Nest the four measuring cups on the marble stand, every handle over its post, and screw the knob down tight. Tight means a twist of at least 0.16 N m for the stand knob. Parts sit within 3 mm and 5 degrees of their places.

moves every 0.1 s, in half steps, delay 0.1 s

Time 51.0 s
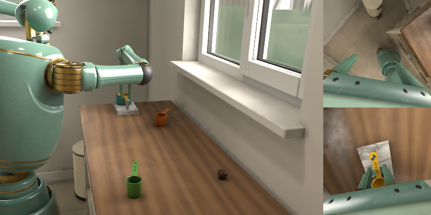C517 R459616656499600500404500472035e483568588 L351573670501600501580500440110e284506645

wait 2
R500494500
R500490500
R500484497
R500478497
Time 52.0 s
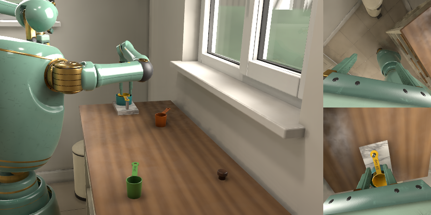C517 R459610656499600500404500472034e483564588 L351573670501600501580500440110e284506645

hold
hold
R500498500500498500500
R501494499500494500500
R503490494500488500500
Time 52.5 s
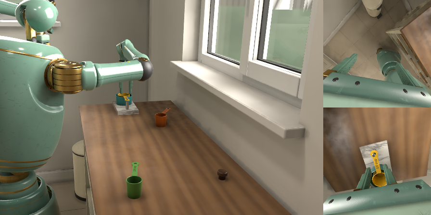C517 R459609656499600500404499471034e483564588 L351573670501600501580500440110e284506645

R505490491500482500500
R509490487500474500500
R513488482500468500500
R516490479500464500500
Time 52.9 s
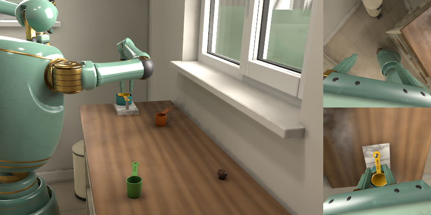C517 R460607654499600500409499458034e484562586 L351573670501600501580500440110e284506645

R519496479500464500500
R520498478500464500500
R521498476500462500500
R520500475500462500500
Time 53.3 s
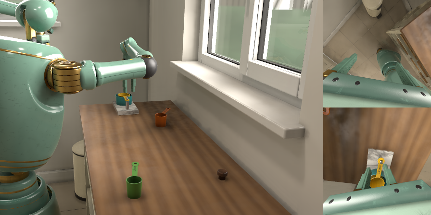C517 R464606650499600500424500435034e488560581 L351573670501600501580500440110e284506645

R518500476500462500500
R519500479500462500500
R519502479500462500500
R519502479500462500500
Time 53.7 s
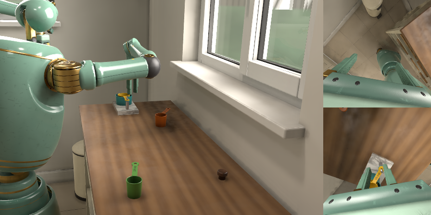C517 R468606645499600500446500416034e491558576 L351573670501600501580500440110e284506645

R519502479500462500500
R520502478500464500500
R520502478500464500500
R521502479500462500500
